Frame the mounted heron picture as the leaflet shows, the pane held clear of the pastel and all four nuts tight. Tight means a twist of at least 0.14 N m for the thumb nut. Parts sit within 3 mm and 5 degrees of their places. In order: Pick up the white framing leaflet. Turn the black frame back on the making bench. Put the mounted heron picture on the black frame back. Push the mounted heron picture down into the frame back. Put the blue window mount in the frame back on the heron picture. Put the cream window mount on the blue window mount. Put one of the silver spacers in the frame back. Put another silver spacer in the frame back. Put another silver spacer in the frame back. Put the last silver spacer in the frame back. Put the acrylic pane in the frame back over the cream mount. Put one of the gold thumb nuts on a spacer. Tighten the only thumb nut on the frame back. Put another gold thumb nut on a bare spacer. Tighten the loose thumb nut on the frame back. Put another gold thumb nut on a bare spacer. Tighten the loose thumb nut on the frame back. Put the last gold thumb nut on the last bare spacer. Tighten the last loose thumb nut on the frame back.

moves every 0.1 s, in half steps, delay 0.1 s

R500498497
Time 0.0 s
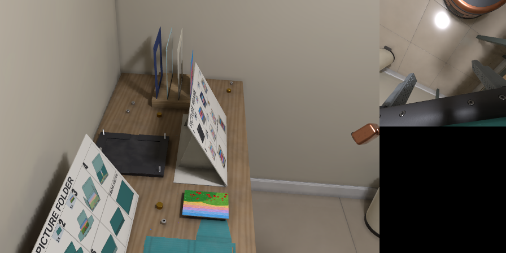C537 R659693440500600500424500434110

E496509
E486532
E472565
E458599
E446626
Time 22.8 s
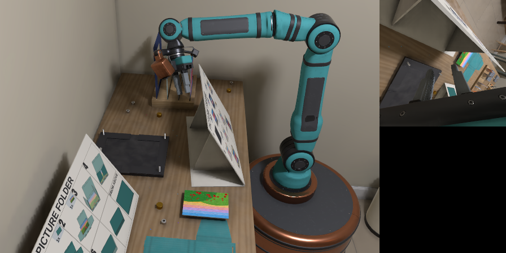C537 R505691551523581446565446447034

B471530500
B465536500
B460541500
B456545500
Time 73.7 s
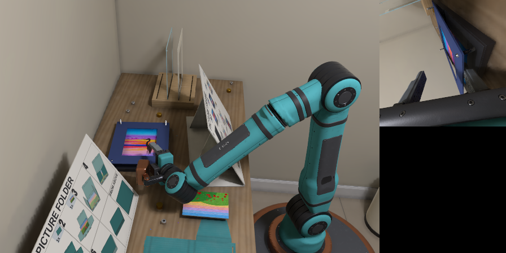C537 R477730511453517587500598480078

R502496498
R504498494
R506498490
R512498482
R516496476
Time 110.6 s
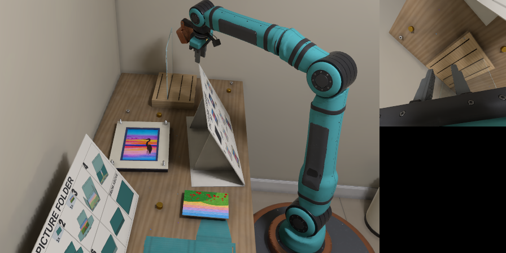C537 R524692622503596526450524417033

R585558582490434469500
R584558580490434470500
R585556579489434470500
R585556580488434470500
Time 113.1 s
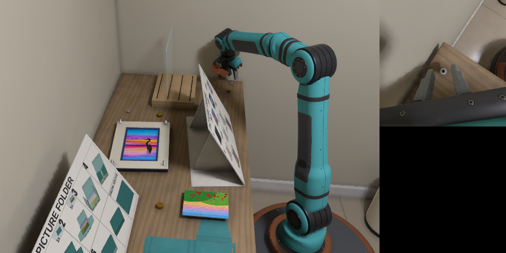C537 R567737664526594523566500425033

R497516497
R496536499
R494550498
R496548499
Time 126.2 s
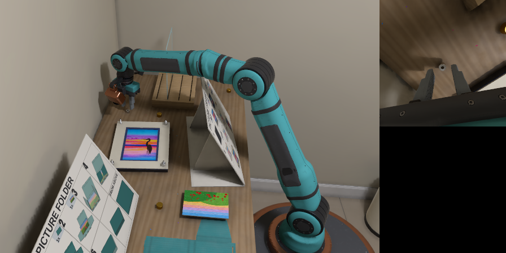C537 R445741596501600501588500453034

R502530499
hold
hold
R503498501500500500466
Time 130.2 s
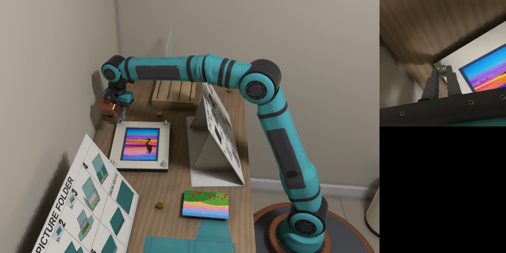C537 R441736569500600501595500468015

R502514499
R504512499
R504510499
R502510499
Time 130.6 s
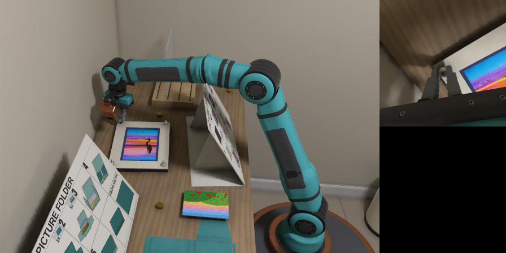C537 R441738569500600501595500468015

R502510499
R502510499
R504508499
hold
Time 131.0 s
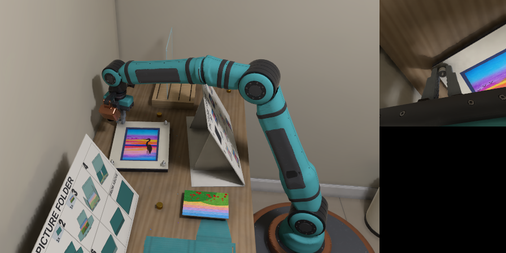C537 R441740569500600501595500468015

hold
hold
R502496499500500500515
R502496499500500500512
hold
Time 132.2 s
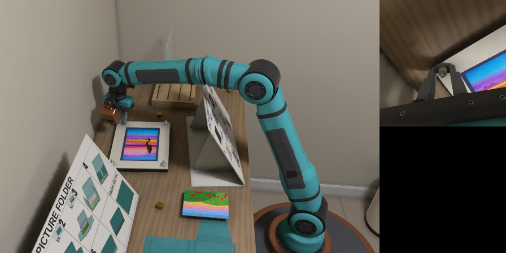C537 R441741569500600501595500468027

R512402504501510504500
R524384509503524508504
R532384518503542509500
R539390528505556513497
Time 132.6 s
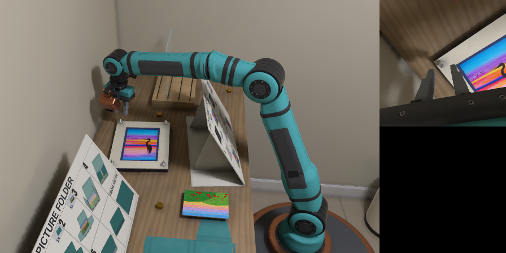C537 R443726569498600502592503461031

R538408535504564514500
R539420535506568515500
R537428535506570515500
R536432535506570516500
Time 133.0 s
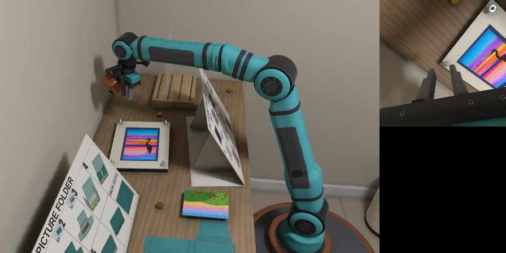C537 R448712575492599507572510432028

R536432537505570515500
R537436537505570516500
R539436536507570516504
R541438535506570516500
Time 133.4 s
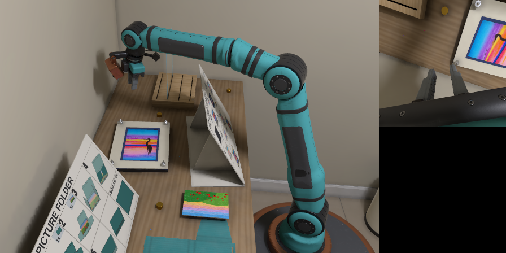C537 R454701581487598513539517409028

R539438538505570515500
R542438539506570516500
R541438540506570517500
R543438538505570518500
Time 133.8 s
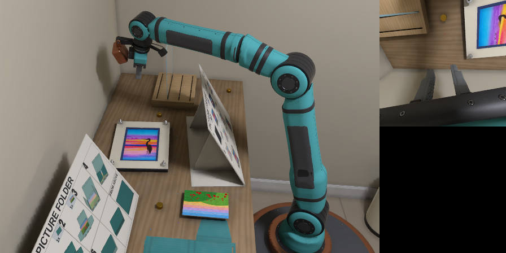C537 R460692587486597522499522402032

R545438539505570518500
R545440539505568517503
R546440539507568517500
R547440537507570517500
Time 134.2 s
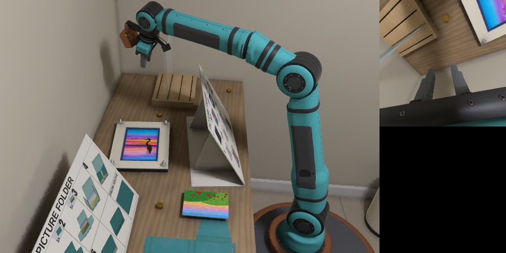C537 R467682593486595530459522411035

R549438538507570517495
R549440537505570518500
R549442540505568519500
R549444539507568518500
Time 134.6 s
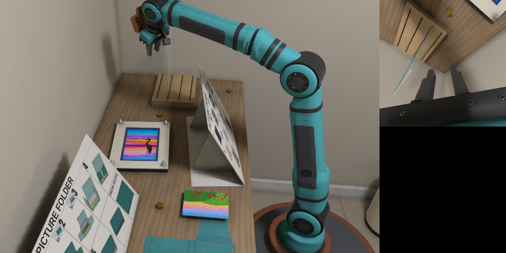C537 R474673600490592537426518435030

R549448541506570518500
R548454540507570519500
R547462544506568519500
R546474548506566517500
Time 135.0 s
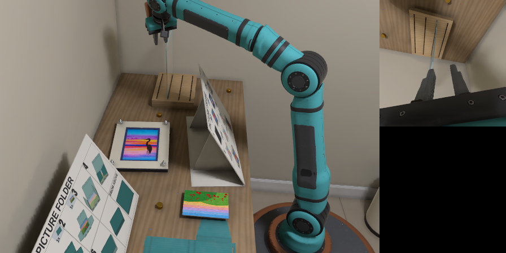C537 R482665606496590543406511469030

R542492551506558516500
R536514551506550513500
R526532544503532508500
R517540536502518504500
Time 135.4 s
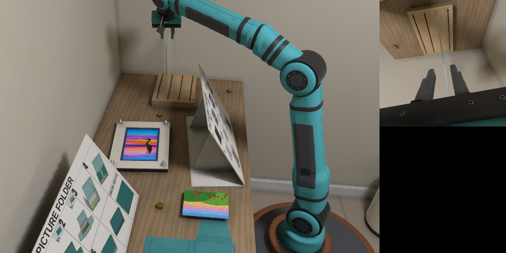C537 R488664614502589545400502501030

R511532524
R505518512
R504506504
hold
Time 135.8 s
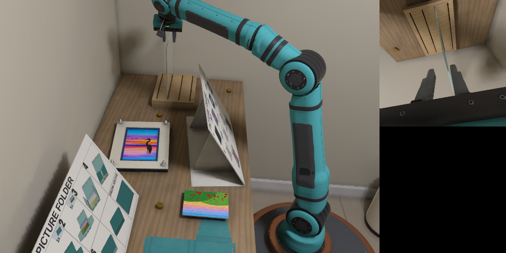C537 R489670618504589546400501506030

hold
hold
R502514508
R503532516
R503548524
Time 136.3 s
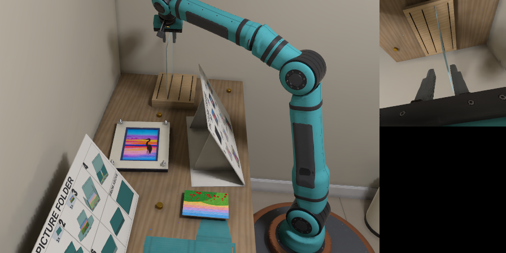C537 R489671619504589546400501506030

R503552524
R503546522
R503538520
R503524514
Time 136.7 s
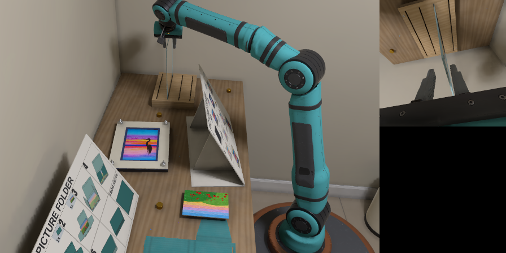C537 R489679623504589546400501506030

hold
R502502502
R502498500500500500470
hold
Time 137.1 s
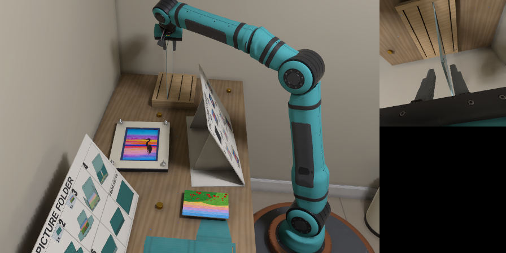C537 R489682624504589546400501506030

hold
hold
R504498498
hold
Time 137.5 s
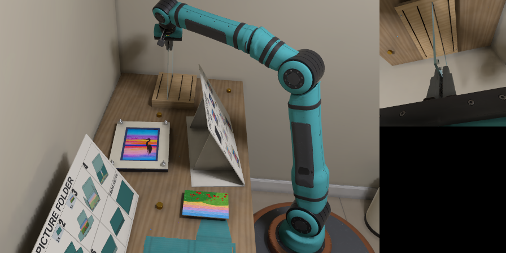C537 R489682624504589546400501506003

hold
R504478500
R504458500
R504436500
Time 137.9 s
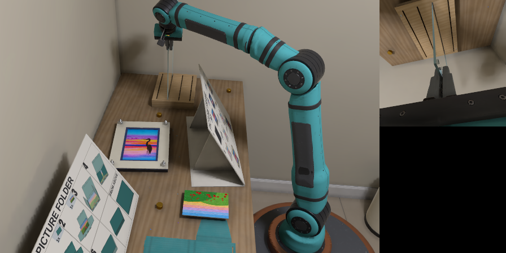C537 R489681624504589545400501507003

R504426498
R503418492504496498500
R503416478506492494500
R498432440513482489500
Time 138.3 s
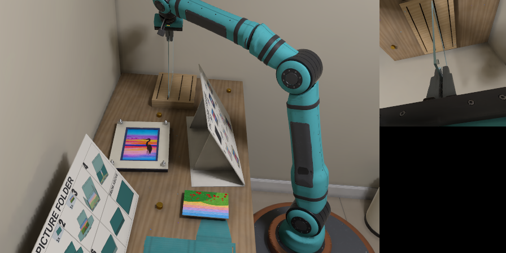C537 R490670624504589546400502505003

R495458398519472481500
R493490366525462475500
R490514354526458470500
R488532351526458472500
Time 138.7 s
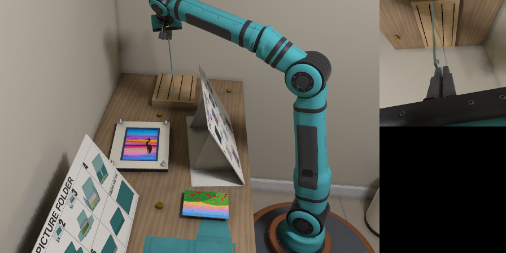C537 R488664608505583556401513490003

R486540351524458471500
R488544352525458472500
R488548351525458471500
R488552355527458470500
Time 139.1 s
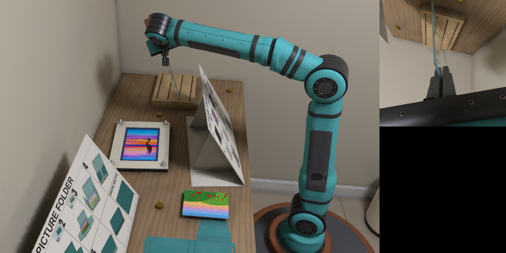C537 R486670584504572569410532471003

R487556356528458469500
R485558358527458470500
R485556358530456470500
R484554356530456469500
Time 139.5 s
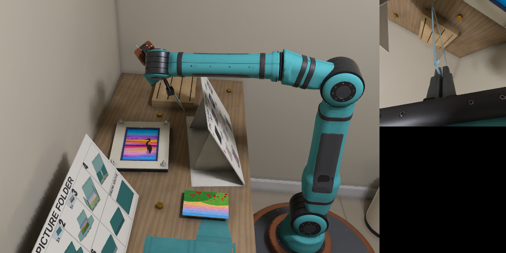C537 R483680560497560580426552458003

R485554355531456467500
R482552352533456466500
R481550354537456465500
R484550362539456465500
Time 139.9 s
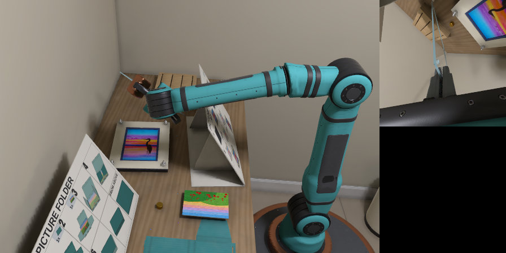C537 R480689537486546587449572453003

R490552373540456464500
R495556394540456464500
R501560415541456465500
R503566444538456467500
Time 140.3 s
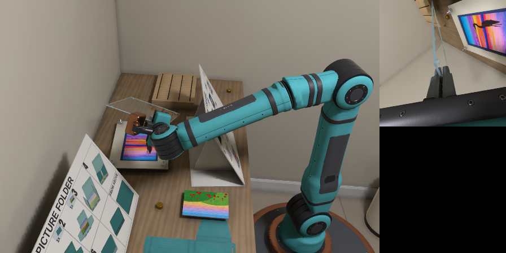C537 R478698516471531591477590462003

R506570469532460471500
R505570491523470477500
R504568501517480485500
R503560506
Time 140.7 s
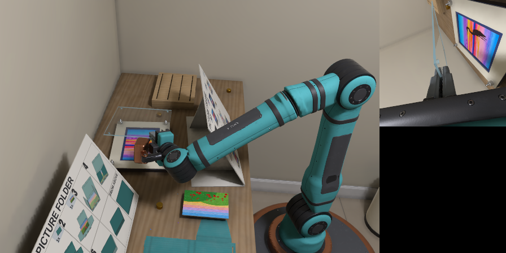C537 R478710511455521587499597476003

R502552504
R504532502
R504518500
hold
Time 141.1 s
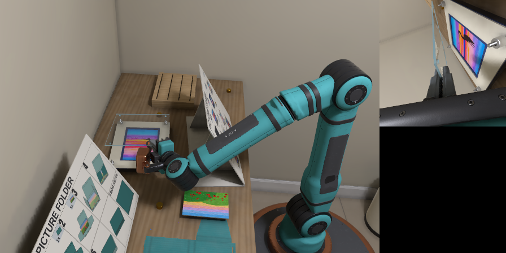C537 R478718512453520586501598478003

R502498500502500500500
hold
R502496500
hold
R502496500504500502500
hold
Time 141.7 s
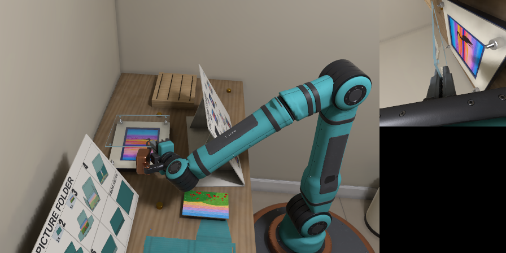C537 R478719512453520586502598478003

hold
hold
R504506500502500502500
R504514500502500504500
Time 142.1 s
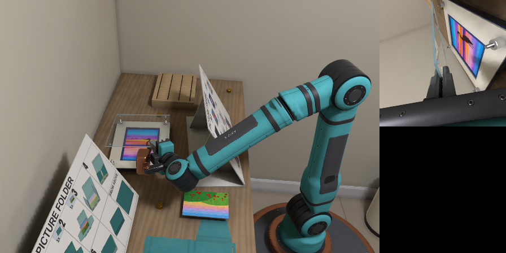C537 R478719512453520586501598479003

R504520500
R502516500
R504514500
R504512498
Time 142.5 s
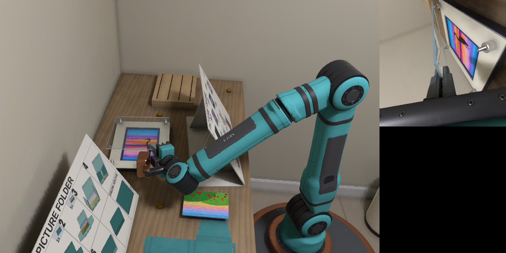C537 R478722512453519586500598479003

R504510500504500502500
R502510500
hold
R502504502
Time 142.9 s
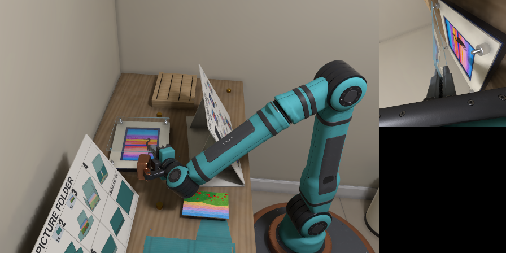C537 R478724511453517586500598481003

hold
hold
hold
R502490504
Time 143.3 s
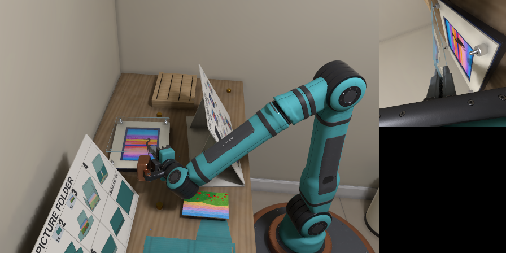C537 R478725511453516587500598481003

R504484504
R506478500496500500500
R506478498
R506486496
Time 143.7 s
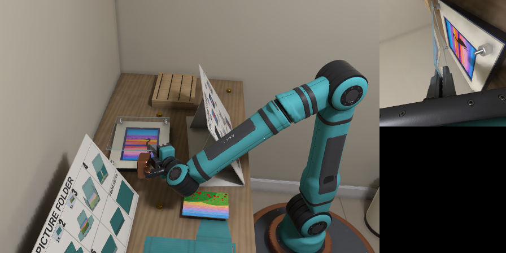C537 R478723512453519586500598479003

R504496496
R502506496
R502508496
R502510498
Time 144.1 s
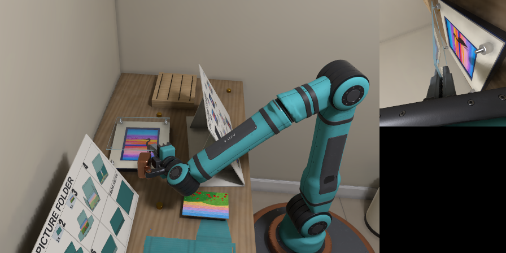C537 R478723511453519586501598479003

R504508498
R504506498
hold
hold
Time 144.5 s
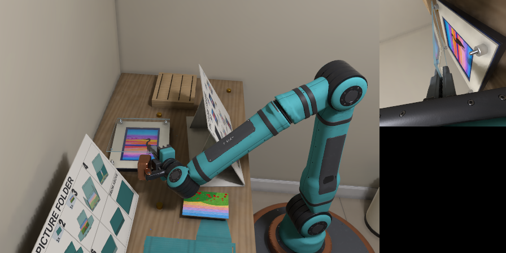C537 R478725511453518586500598480003

hold
R500506498504502500500
R500512496506502500515
R498512496506502500510
hold
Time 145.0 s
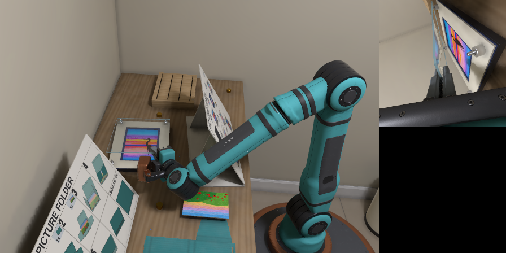C537 R478726511453517587500598481003

hold
hold
hold
R504498500502500500518
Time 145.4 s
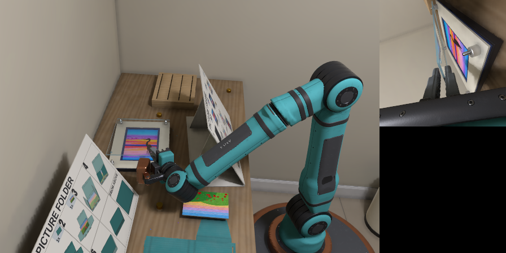C537 R478727511453516587500598482013

hold
R502498498
hold
R502496498500500500516
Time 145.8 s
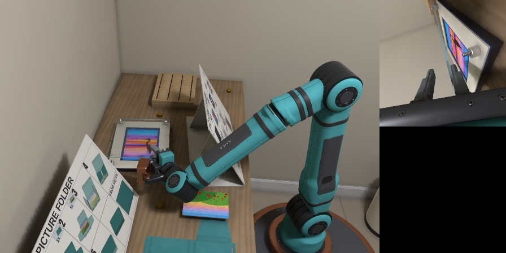C537 R478727511453515587500599483031

hold
R502496500500500502515
hold
R502498498500500500515
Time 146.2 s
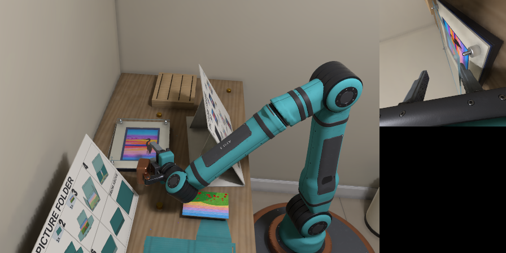C537 R478727510453515587500599483063

R502498498
R502498498498500500513
hold
R502496498
